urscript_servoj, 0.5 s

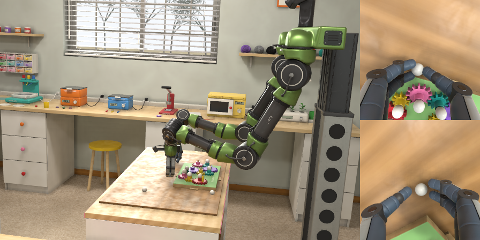R joints 10 20 83 38 -87 113, 615 -246 787, 0 1 -100, -50 -87 0, 28, tips 0 -23 146, 12 22 146, -12 22 147. L joints -13 18 89 35 -86 122, 581 37 813, 0 0 -100, 25 -97 0, 11, tips 0 12 144, 12 -15 146, -12 -15 146. Torso joints 573. Base. Camera 255 1837 1434, 16 -97 -20, -98 -17 4
servoj([0.1743, 0.3438, 1.4445, 0.6546, -1.5180, 1.9773]) # right
rq_move(199) # right
set_thumb([0.000, -0.023, 0.146]) # right
set_index([0.012, 0.022, 0.146]) # right
set_middle([-0.012, 0.022, 0.147]) # right
servoj([-0.2349, 0.3223, 1.5532, 0.6047, -1.5078, 2.1311]) # left
rq_move(234) # left
set_thumb([0.000, 0.012, 0.144]) # left
set_index([0.012, -0.015, 0.146]) # left
set_middle([-0.012, -0.015, 0.146]) # left
set_torso([0.573])
set_base([0.000, 0.000, 0.0000])

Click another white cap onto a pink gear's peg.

set_index([0.012, 0.023, 0.146]) # right
servoj([-0.4615, 0.2849, 1.7437, 0.5185, -1.5401, 2.3756]) # left
rq_move(255) # left
set_thumb([0.000, 0.001, 0.139]) # left
set_index([0.012, -0.006, 0.143]) # left
set_middle([-0.012, -0.004, 0.142]) # left
set_base([0.000, 0.000, -0.0002])
